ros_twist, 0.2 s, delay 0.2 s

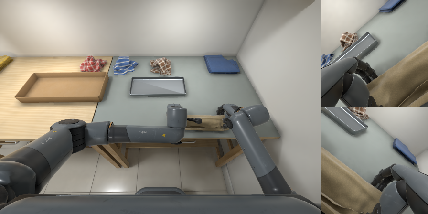R 483 -322 16, -2 0 -100, 100 0 -2, 61, tips 17 6 124, 27 84 124, 6 82 124, -13 40 67. L 485 -76 16, 0 -1 -100, -100 0 0, 60, tips 17 -7 124, 27 -83 124, 6 -84 124, -13 -40 67. Base. Head 0 54. Camera 120 1 630, 58 0 -81, 0 -100 0

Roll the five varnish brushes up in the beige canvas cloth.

right_twist: {linear: {x: 0.000, y: 0.000, z: 0.000}, angular: {x: 0.00, y: 0.00, z: 0.00}}
right_gripper: {position: 0.033}
right_thumb: {thumb_x: 0.005, thumb_y: 0.107, thumb_z: -0.010}
right_index: {index_x: -0.005, index_y: -0.050, index_z: 0.000}
right_middle: {middle_x: 0.000, middle_y: -0.053, middle_z: -0.005}
right_ring: {ring_x: 0.000, ring_y: 0.000, ring_z: -0.016}
left_twist: {linear: {x: 0.000, y: 0.000, z: 0.000}, angular: {x: 0.00, y: 0.00, z: 0.00}}
left_gripper: {position: 0.034}
left_thumb: {thumb_x: 0.005, thumb_y: -0.097, thumb_z: -0.010}
left_index: {index_x: -0.005, index_y: 0.050, index_z: -0.009}
left_middle: {middle_x: 0.000, middle_y: 0.050, middle_z: -0.010}
left_ring: {ring_x: 0.001, ring_y: 0.000, ring_z: -0.011}
cmd_vel: {linear: {x: 0.000, y: 0.000}, angular: {z: 0.00}}
head: {pan: 0.00, tilt: 0.00}
